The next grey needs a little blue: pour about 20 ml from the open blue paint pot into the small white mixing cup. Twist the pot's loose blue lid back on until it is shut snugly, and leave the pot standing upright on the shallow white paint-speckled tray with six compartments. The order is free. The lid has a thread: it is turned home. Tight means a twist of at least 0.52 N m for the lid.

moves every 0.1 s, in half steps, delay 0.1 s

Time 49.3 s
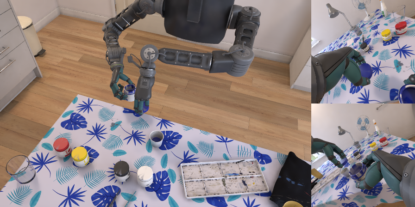C549 R484707446573542446440500420052t515512624i525578625m506580625r490543556e443705580 L498696418499600500508500600049t515487624i525424625m507422625r490457556e593653444

R580498475e531536472 L544476526502436499500e482468507
R577500474e559546452 L544478526502436499500e485444507
R576500473e572556452 L543476525502436499500e485432510
R581502473502500499500e571552451 L546480525502436499500e486436511
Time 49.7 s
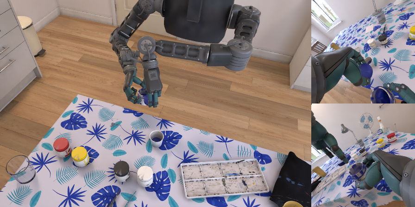C549 R500707441573542446440499420052t515512624i525578625m506580625r490543556e454716571 L507691423499600500463500593049t515487624i525424625m507422625r490457556e590647445

R580500475e560536454 L546476525502436499500e488436514
R575500476e560530457 L544476526502436499500e491440515
R569500478e557526459 L544476526502436499500e494438518
R555500482e543518471 L542480523502442499500e497440518
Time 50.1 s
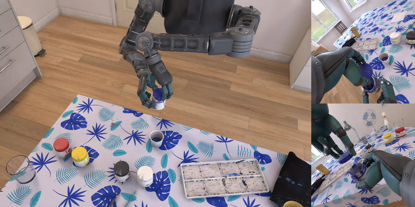C549 R518707435573542446440500420052t515512624i525579625m506580625r490543556e471726559 L518685429499600499422500562049t515487624i525424625m507422625r490457556e588631449

R537502488e529510482 L535488521502450499500t506454485e498452517
R516500495 L523504515504466499500e498472510
L510520510503480500500e497490505
L504530505e494494505
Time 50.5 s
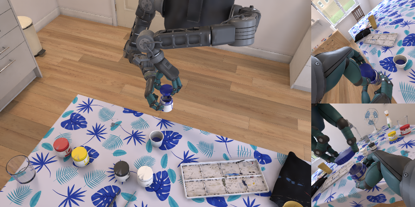C549 R523707433573543446440500420052t515512624i525578625m506580625r490543556e474728556 L523685432500600500409500540049t516488624i525424625m507423625r490457556e588624451

R500498500 L501530502502498499500e491490508
L500524500e491490508
L500516500e493488508
L500508500e498494504
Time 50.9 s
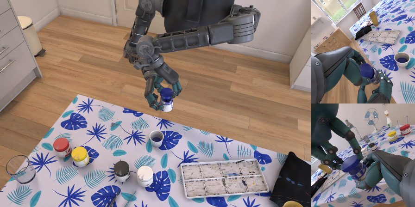C549 R523707433573542446441500420052t515512624i525578625m506580625r490543556e474728556 L524691432500600500408500538049t516488624i525424625m507423625r490457556e587622452

hold
R500500500
hold
hold
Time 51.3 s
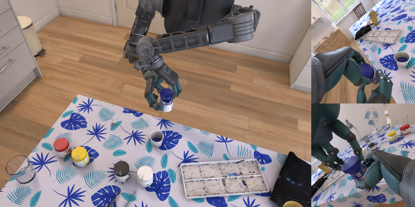C549 R523707433573542446441500420052t515512624i525578625m506580625r490543556e474728556 L523691432500600500408500538049t516488624i525424625m507423625r490457556e586622452

L499504498497500500500
L500508497494500499500
L499512498494500499500
L499510498
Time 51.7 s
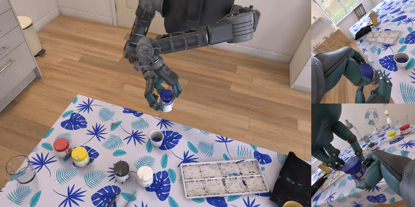C549 R523707433573542446441500420052t515512624i525578625m506580625r490543556e474728556 L524692432500600498408501538049t516488624i525424625m507423625r490457556e586622453

L499510498496500501500
L499510498494500499500e499512496
L500512500
L500512500
